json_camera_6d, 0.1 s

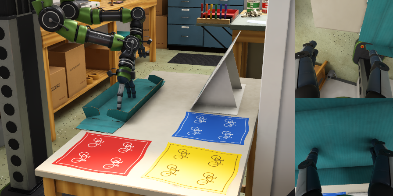R -94 10 1781, 1 94 34, 32 -32 89, 126, tips 0 -75 145, 12 74 146, -12 74 146. L -49 -192 2139, 9 85 53, -31 52 -79, 126, tips 0 75 146, 12 -74 147, -12 -74 147. Base. Camera 621, -1 -94 -34
{"right": {"position": [-0.094, 0.010, 1.781], "rotation": [-0.946, -0.096, 0.309, 0.323, -0.324, 0.889], "gripper": 0.126, "thumb": [0.000, -0.075, 0.145], "index": [0.012, 0.074, 0.146], "middle": [-0.012, 0.074, 0.146]}, "left": {"position": [-0.049, -0.192, 2.139], "rotation": [0.946, 0.097, -0.310, -0.313, 0.523, -0.793], "gripper": 0.126, "thumb": [0.000, 0.075, 0.146], "index": [0.012, -0.074, 0.147], "middle": [-0.012, -0.074, 0.147]}, "base": [0.000, 0.000, 0.000]}

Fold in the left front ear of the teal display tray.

{"right": {"position": [-0.095, 0.016, 1.782], "rotation": [-0.946, -0.099, 0.307, 0.323, -0.326, 0.889], "gripper": 0.118, "thumb": [0.000, -0.070, 0.148], "index": [0.012, 0.070, 0.148], "middle": [-0.012, 0.069, 0.148]}, "left": {"position": [-0.079, -0.181, 2.147], "rotation": [0.946, 0.099, -0.308, -0.313, 0.526, -0.791], "gripper": 0.126, "thumb": [0.000, 0.075, 0.145], "index": [0.012, -0.074, 0.147], "middle": [-0.012, -0.073, 0.146]}, "base": [0.000, 0.000, 0.000]}
